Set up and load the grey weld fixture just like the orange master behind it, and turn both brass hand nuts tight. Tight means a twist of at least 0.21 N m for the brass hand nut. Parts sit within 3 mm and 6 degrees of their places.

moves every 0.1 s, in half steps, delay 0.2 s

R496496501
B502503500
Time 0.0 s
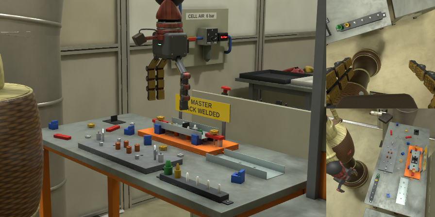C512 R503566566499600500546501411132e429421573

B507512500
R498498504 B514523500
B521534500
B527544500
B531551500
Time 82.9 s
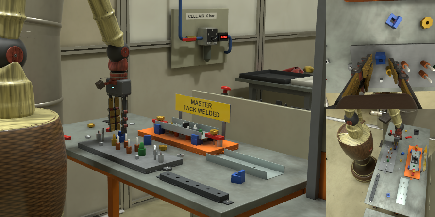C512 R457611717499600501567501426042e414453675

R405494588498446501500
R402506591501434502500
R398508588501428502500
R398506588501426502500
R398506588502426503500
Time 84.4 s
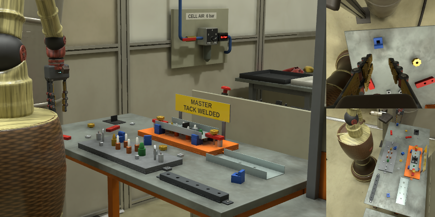C512 R386613783501600498574501567042e382467712

R492520503
R496508498
hold
hold
hold
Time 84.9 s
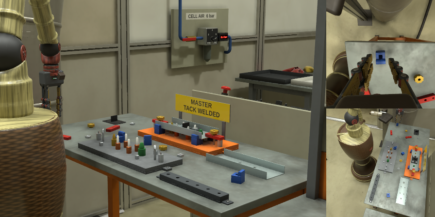C512 R382619786500600498572501569042e381471715

hold
R500518500
R500538500
R499546498
R497536499
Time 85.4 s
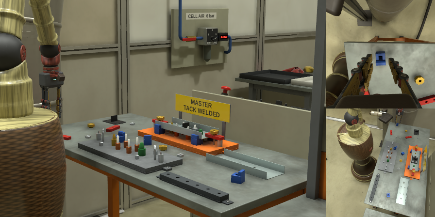C512 R382623786500600498572501569042e381474717

R498524497
R499514496
hold
hold
R499496498
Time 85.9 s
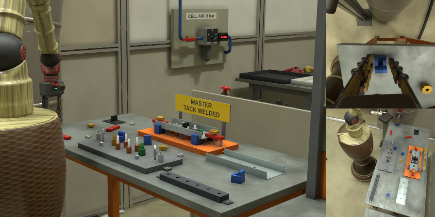C512 R382630786500600499572501569042e381478720

hold
R499496498502500499479
hold
hold
hold
hold
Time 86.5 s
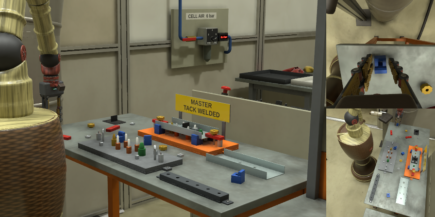C512 R382630787500600499572500569042e380478720

hold
hold
hold
R498494497
R498472497500500500492
